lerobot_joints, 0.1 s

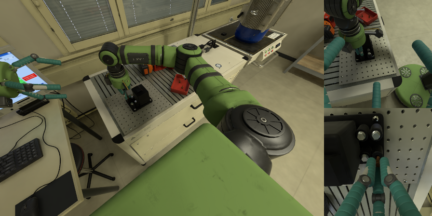R joints 83 29 -83 86 -96 93 -153, 525 -121 76, 0 0 -100, -49 87 0, 9. L joints 63 31 -30 93 -65 89 -15, 465 43 305, -17 -89 -43, -92 -2 39, 102. Torso joints 755. Camera 107 -43 521, 45 -34 -83, -60 -80 0
{"right_j1.pos": 83.5, "right_j2.pos": 29.3, "right_j3.pos": -83.5, "right_j4.pos": 85.8, "right_j5.pos": -95.9, "right_j6.pos": 92.9, "right_j7.pos": -153.4, "right_grip.pos": 9, "left_j1.pos": 63.3, "left_j2.pos": 31.0, "left_j3.pos": -29.7, "left_j4.pos": 92.7, "left_j5.pos": -65.2, "left_j6.pos": 89.5, "left_j7.pos": -15.1, "left_grip.pos": 100, "t1.pos": 754.9}

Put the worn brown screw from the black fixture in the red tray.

{"right_j1.pos": 85.1, "right_j2.pos": 29.4, "right_j3.pos": -82.4, "right_j4.pos": 86.0, "right_j5.pos": -94.6, "right_j6.pos": 94.9, "right_j7.pos": -146.9, "right_grip.pos": 0, "left_j1.pos": 63.2, "left_j2.pos": 31.1, "left_j3.pos": -29.6, "left_j4.pos": 92.7, "left_j5.pos": -65.2, "left_j6.pos": 89.5, "left_j7.pos": -15.1, "left_grip.pos": 100, "t1.pos": 754.9}
